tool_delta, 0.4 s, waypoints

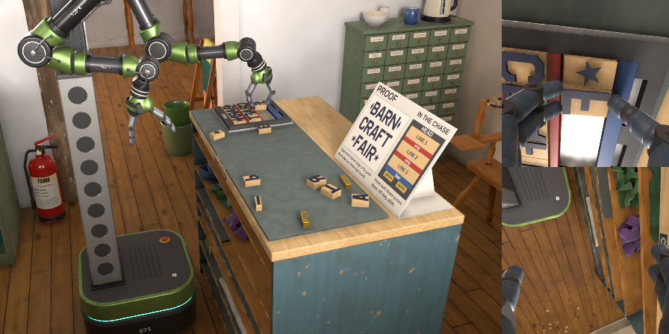R -346 780 1735, 27 96 5, 95 -27 17, 126, tips 0 -75 146, 12 74 147, -12 74 147. L 31 824 2144, -7 100 -2, 94 8 33, 45, tips 0 32 146, 12 -31 147, -12 -31 146. Base. Camera 876, 0 47 89, 100 1 0

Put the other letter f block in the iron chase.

R500500500i500500500m500500500 L500500500500500500507t500504500i500496500m500496500 B500500500
